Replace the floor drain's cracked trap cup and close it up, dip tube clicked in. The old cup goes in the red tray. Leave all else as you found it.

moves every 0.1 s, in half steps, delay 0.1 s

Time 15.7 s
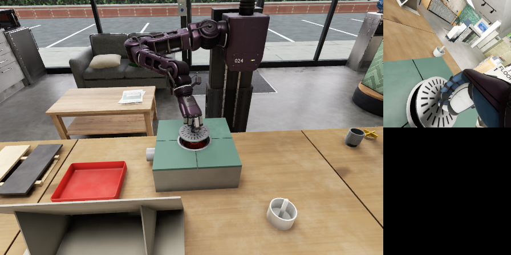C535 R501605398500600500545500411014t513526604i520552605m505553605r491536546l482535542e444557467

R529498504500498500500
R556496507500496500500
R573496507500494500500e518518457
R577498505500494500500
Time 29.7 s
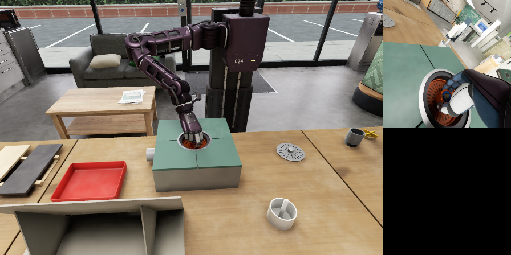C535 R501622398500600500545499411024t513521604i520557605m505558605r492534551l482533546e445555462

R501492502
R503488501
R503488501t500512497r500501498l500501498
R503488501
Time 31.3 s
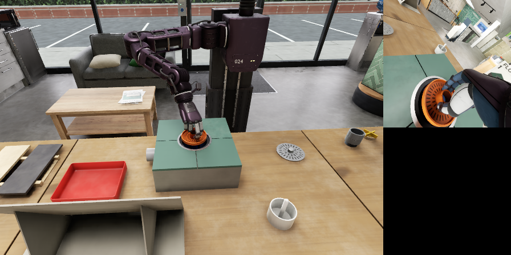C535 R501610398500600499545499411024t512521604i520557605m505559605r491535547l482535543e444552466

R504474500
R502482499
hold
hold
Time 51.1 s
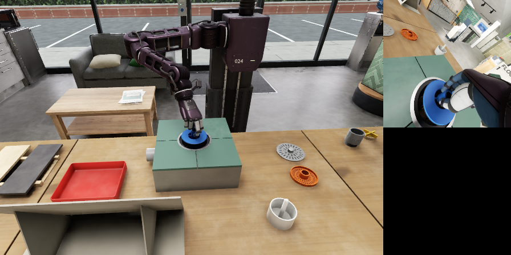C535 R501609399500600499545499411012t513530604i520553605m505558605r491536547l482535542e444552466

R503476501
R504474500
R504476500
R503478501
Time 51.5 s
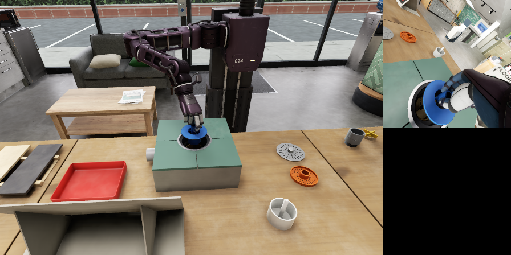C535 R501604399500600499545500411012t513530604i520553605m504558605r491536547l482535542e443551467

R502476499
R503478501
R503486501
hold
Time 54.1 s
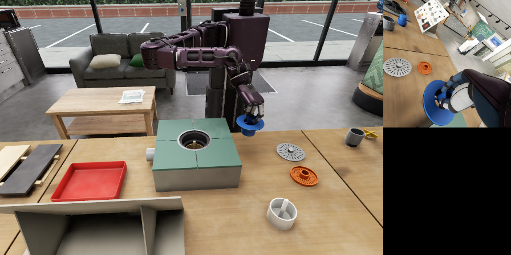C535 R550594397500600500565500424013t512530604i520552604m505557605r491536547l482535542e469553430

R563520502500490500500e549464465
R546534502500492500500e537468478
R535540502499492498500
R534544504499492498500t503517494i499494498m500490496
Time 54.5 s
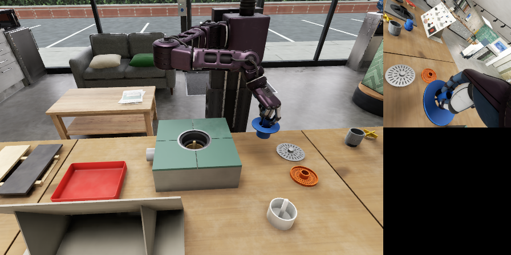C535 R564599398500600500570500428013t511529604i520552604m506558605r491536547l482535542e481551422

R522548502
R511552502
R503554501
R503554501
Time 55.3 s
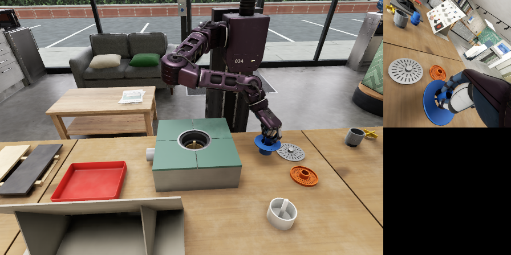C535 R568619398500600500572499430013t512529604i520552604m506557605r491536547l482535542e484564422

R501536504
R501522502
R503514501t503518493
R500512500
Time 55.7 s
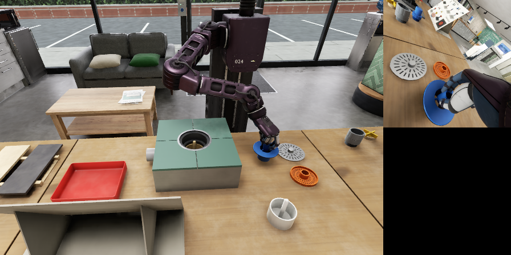C535 R568625398500600500572499430013t512529604i520552604m506557605r491536547l482535542e485567422

R502510499
R502510499
R503508501
hold
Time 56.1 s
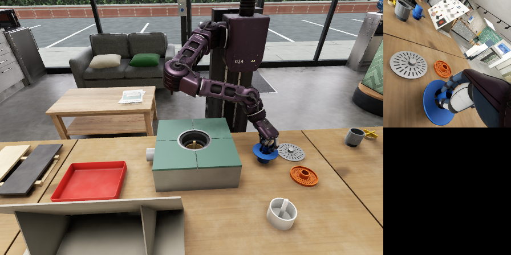C535 R568627398501600500572499430013t512529604i520552604m506557605r491536547l482535542e485568422

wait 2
R501502502
R501504502
hold
R501506502t504518493
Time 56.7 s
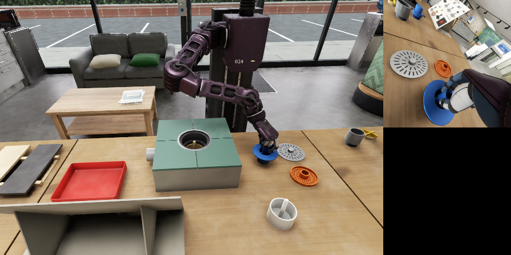C535 R567628398501600500572499430013t512529604i520552604m506557605r491536547l482535542e485568422

hold
R503504501
hold
R503502501
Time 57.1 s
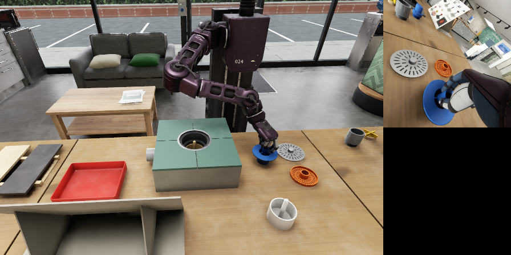C535 R567628398501600500572499430013t514530604i520553604m506557605r491536547l482535542e485569422

hold
R501502502
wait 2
R503502501
R503504501
hold
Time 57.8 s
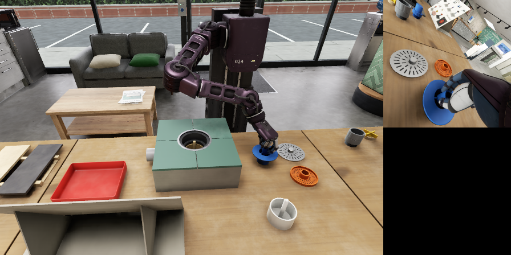C535 R567629398501600500572499430013t514530604i520553604m506557605r491536547l482535542e485569422

hold
R501502502t501517493m499490496
hold
hold
hold
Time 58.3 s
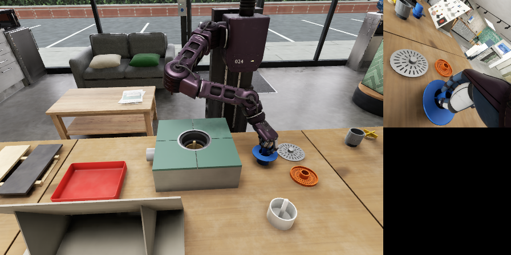C535 R567629398501600500572499430013t514530604i520553604m505557605r491536547l482535542e485569423

hold
R503504501
hold
R501504504
hold
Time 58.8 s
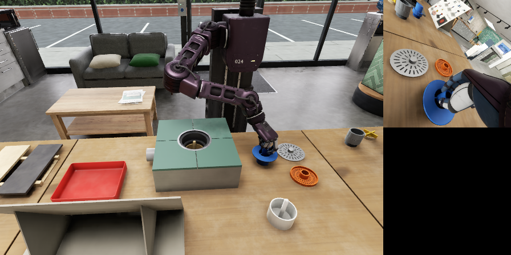C535 R567629398500600500572499430012t514530604i520553604m505557605r491536547l482535542e485569423

R501502502
R503502501
hold
Rt500517493
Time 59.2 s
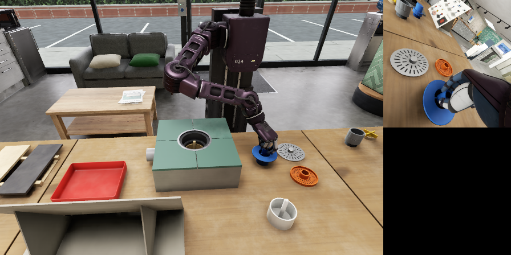C535 R567630398501600500572499430012t514530604i520553604m505557605r491536547l482535542e485570423

hold
R501504502
hold
R503506501
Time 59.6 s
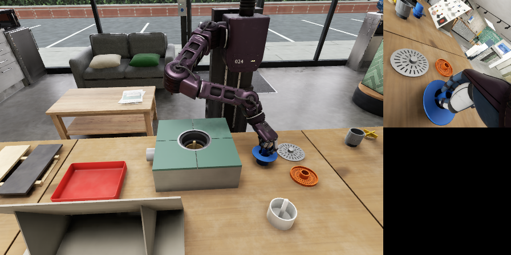C535 R567630398501600500572499430013t513530604i520553604m505557605r491536547l482535542e485570423

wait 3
Rt500509497i499497499m500495498
Rt500501500i500499500m500499500
Rt500498500i500502500m500502500
Rt500496500i500504500m500504500
Rt500487500i500512501m500511500r500500501l500500501
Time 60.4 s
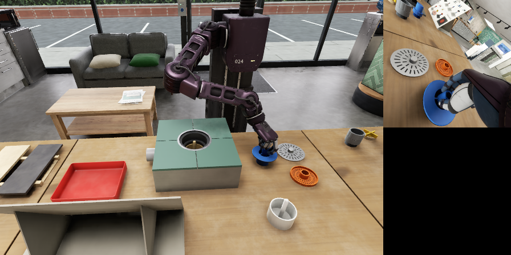C535 R568630398500600499572499430017t513527604i520554604m505559605r491536547l482535542e486570423

Rt500485500i500513501m500511500r500498505l500498504
R501502502t500489500i500508500m500505500r500499504l500499503
Ri500502500m500499500r500499506l501499505
hold
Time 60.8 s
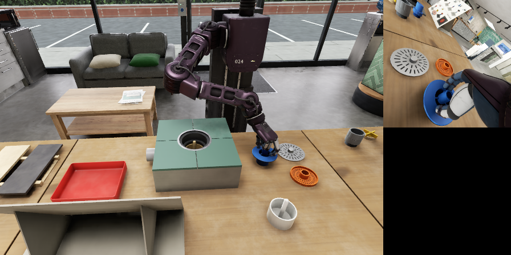C535 R567630398500600500572499430040t512513604i520565605m505568605r491535551l482533546e485570423

Rr500499504l501499503
R503492501t500499500i500501500r500500502
R504478499r500500501l500500501
R504464499t500499500i500502500m500501500r500500501l500500501
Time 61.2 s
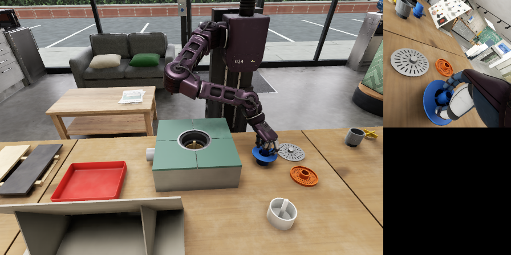C535 R567629398501600500572499430040t512513604i520565605m505566605r491534555l482533549e485570423

R504458500
R503458503t500499500i500502500m500502500
R503458501t500499500i500501500
R503468501
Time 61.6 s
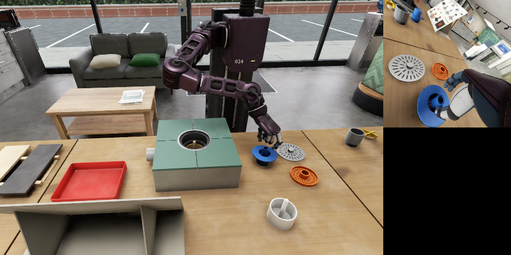C535 R568620397501600499572499430043t512512604i520567605m505568605r491534556l482533550e485564422

R503484501
hold
hold
R485478501500504500500e486474503
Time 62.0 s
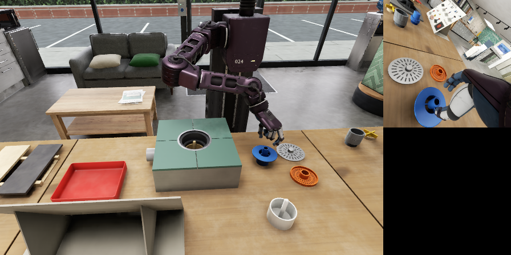C535 R568618397501600500572499430044t512512604i520567605m505568605r491534556l482533550e484563421

R468456501500506500500
R458444503500508500500
R455450506501508502500m500499500
R439464504501510502500
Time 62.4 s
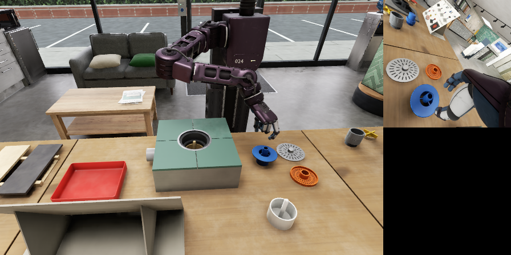C535 R560608398500600499568499427044t512511604i520567605m505568605r491534556l482533550e477556424

R420482502500512500500t500501500m500500501
R403492502500514500500i500499500m500499500
R400496506500514500500m501500500e427480566
R401496505501516502500t501506500i500497500m500497500r500500499l500500499e432482568
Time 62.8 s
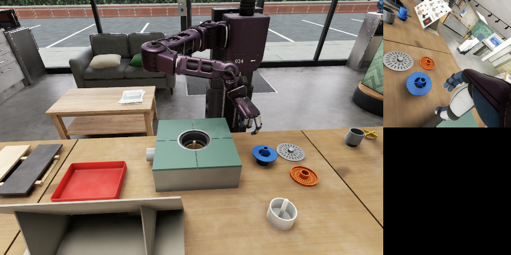C535 R542605398501600499561499421042t512512604i520567605m505567605r491534556l482533550e463553435

R403496502501516502500t500500501i500500501m500500501r501500500l501500500e438486573
R401498503501516502500t500505500i500498500m500498500r500500499e442490578
R401498503500514500500t500501500i500499500r500500501
R416508504500512500500t500499500
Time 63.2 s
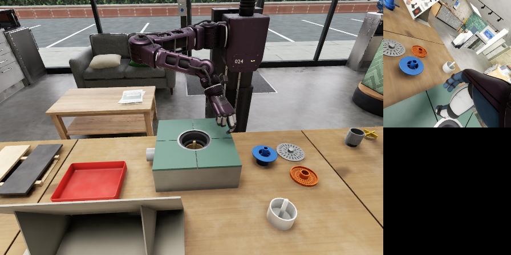C535 R522604398500600499553499415037t513516605i520565605m505565605r492534555l483532550e451551450

R432516502500508500500t500499500i500499500m500499500
R442524500501508502500
R445524501501506502500t500501500
R446522503500506500500t500506499i500497499m500498499r500500499l500500499
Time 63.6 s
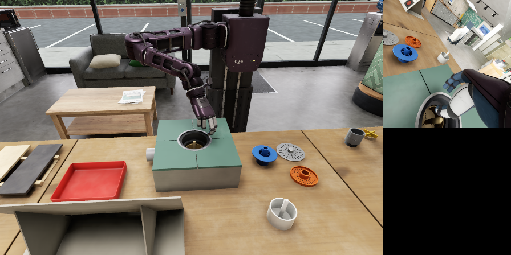C535 R509608398500600500548500412037t513515605i520564605m505564605r492534556l483533550e446552460

R446520505500506500500t500501500i500499500m500499500l499500500
R465514503t500499500
hold
Rl501500500
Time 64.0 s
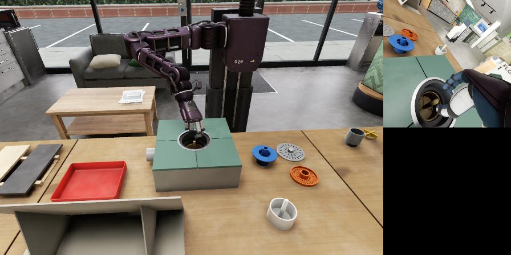C535 R501610399500600499546499411035t513516604i520563605m505563605r492534555l482532550e444552465

Rl501500500
hold
R503506501t500504500i500498500m500498500
R503516501t501508499i499496499m500496499r500500498l500501498
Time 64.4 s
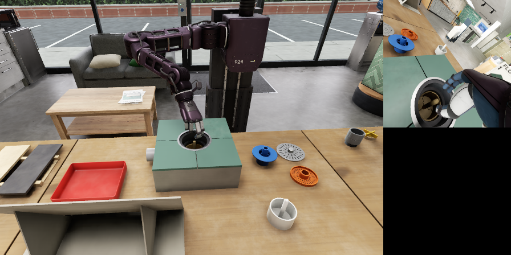C535 R501611398500600500546500411034t513516604i520563605m505563605r492534555l482532550e444552465

R502524499t500503500i500498500m500499500r500500501l500501500
R502526499t500499500m500499500r500500501l500500501
R500526500t500501500r500500501l500500501
R500528500t500499500i500499500
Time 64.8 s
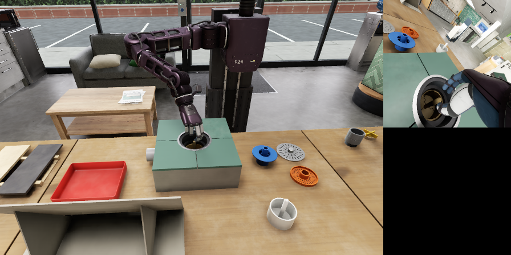C535 R501614398500600500546500411029t513519604i520561605m505561605r492534556l482533550e444553464

R501526497t500502500m500499500
R502522499t500507499i499496499m500497499r500500498l500500499
R504516499t500502500i500499500m500499500r500499500l501500500
R504514500t500507499i500496500m500497500r500500499l500500499
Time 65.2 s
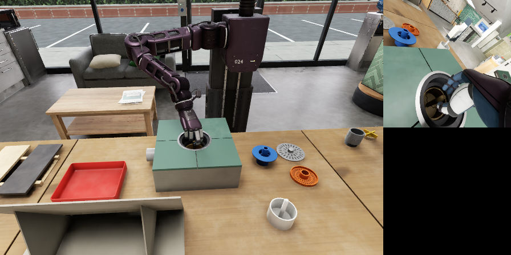C535 R501619398500600500546500411022t513524604i519558605m505559604r492534554l482533549e445554463

R503516501t500499500i500501500m500500501r500500501l500500501
R501518502t500497500i500499500m500499500
R501514502t500495501i500501500
hold
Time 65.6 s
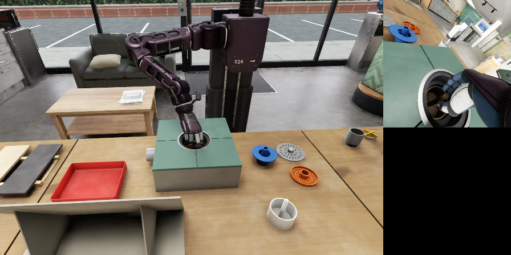C535 R501622398500600500546500411023t513522604i520558605m505558605r492534555l482533550e445555462

R503502501
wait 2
Rt500506500i500496500m500496500
hold
Ri500496500m500496500
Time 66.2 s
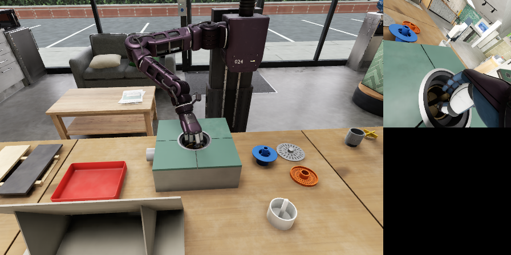C535 R501622398500600500546500411018t513524605i520555605m505555605r492534555l482533550e445555462

Rt500505500i500496500m500496500
Rt500504500i500496500m500496500
Rt500504500i500496500m500496500
Rt500505500i500496500m500496500
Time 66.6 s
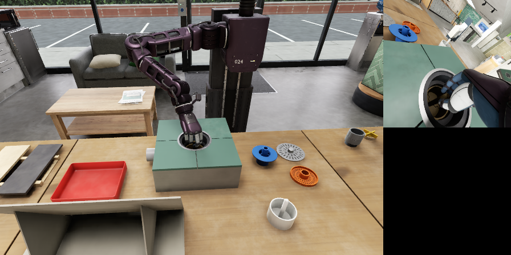C535 R501622398500600500546500411009t513529605i520551605m505551605r492534555l482533550e445555462

Rt500505500i500496500m500496500
Rt499500500i500496500m500501500
Ri500495500
Ri500495500
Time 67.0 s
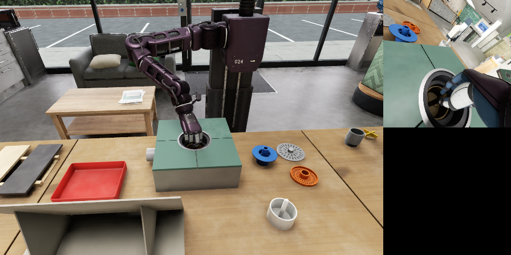C535 R501622398500600500546500411007t513529605i520547605m505551605r492534555l482533550e445555463

Rt500505498i500499499m500498499
Rt501511496i499498498m500495498r500500499l500500499
Rt501511497r500500497l501500498
Rt501511497i499497499m500494498
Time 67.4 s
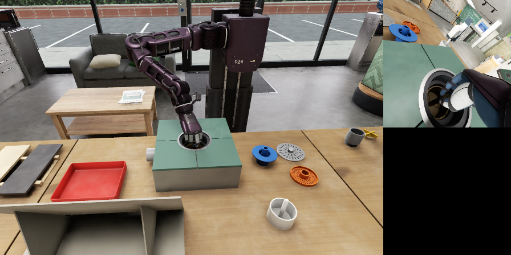C535 R501622398500600500546500411003t513532604i520545604m506551605r492534554l482533549e445555463

Rt501511497i499496499m499493498l501500498
Rt501512496i499495498m499492497r500500498l500500498
Rr500500498
Rt500511496r500500498l500500498
Ri499497499r500500498
R502498499
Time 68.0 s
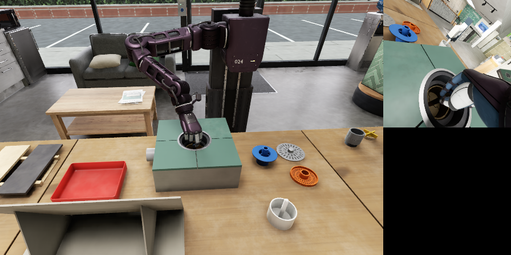C535 R501622398500600500546500411002t513533604i519543604m505551605r492534551l482533546e445555463

R502494499i499498500r500500498l500501498
R502490499
R502488499
R502488499i500498499m500491496r500501499l500501499
